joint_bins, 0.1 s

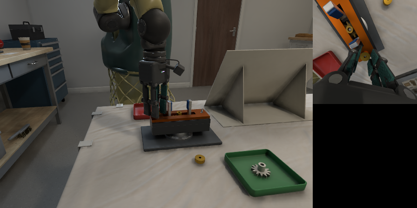R joints 139 11 0 114 -19 -25 168, 667 -290 107, 0 0 -100, 37 -93 0, 28. Torso joints 591. Base. Camera 1126 -552 334, -80 47 -37, 51 86 -1

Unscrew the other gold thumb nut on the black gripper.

128 128 128 128 128 128 128 29 128 128 128 128
